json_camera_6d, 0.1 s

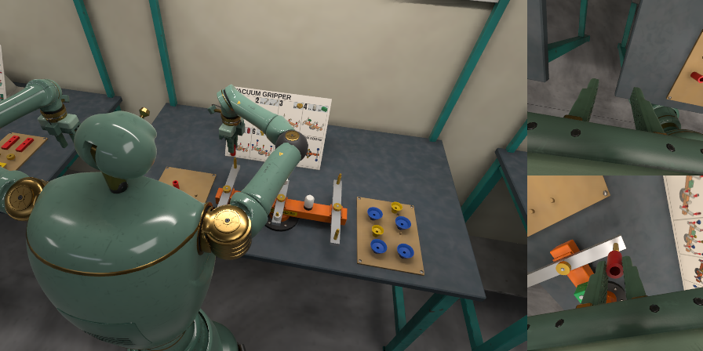R -114 -105 1235, -3 69 72, 35 -67 65, 21. L -662 -105 1151, -3 69 72, 98 15 -11, 45. Base. Camera 1019, 3 -69 -72
{"right": {"position": [-0.114, -0.105, 1.235], "rotation": [-0.935, -0.273, 0.226, 0.353, -0.671, 0.651], "gripper": 0.021}, "left": {"position": [-0.662, -0.105, 1.151], "rotation": [0.182, -0.709, 0.682, 0.983, 0.149, -0.108], "gripper": 0.045}, "base": [0.000, 0.000, 0.000]}

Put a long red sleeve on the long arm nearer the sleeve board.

{"right": {"position": [-0.111, -0.101, 1.239], "rotation": [-0.935, -0.274, 0.226, 0.354, -0.671, 0.652], "gripper": 0.010}, "left": {"position": [-0.662, -0.105, 1.151], "rotation": [0.182, -0.709, 0.682, 0.983, 0.149, -0.107], "gripper": 0.045}, "base": [0.000, 0.000, 0.000]}
